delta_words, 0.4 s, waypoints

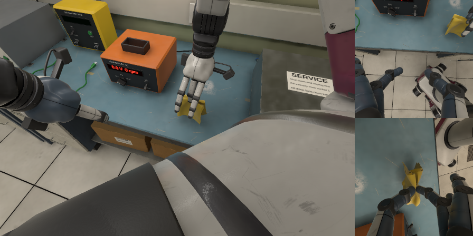R 55 398 365, -9 98 -17, -44 -19 -88, 0, tips 0 -6 145, 23 80 145, 0 12 146, -23 78 145. L -206 313 234, 15 90 41, 94 -1 -33, 45, tips 0 32 145, 23 -103 129, 0 -31 147, -23 -100 131. Camera 506, 0 82 58, 100 0 0

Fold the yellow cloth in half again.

R right 15 down 10 away 30 tipnear 15 tipleft 7 open 1t500508497i500500500m500487495r500500500 L right 0 open 1t500501500i500500501m500499500r500497497
